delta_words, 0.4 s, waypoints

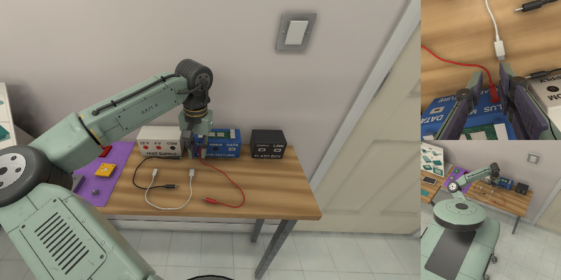R -39 432 436, 0 100 0, -97 0 25, 23. Base. Head 0 41. Camera 515, 0 66 75, 100 0 0

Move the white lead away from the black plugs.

R left 32 near 52 cw 27 B500500500 E500500
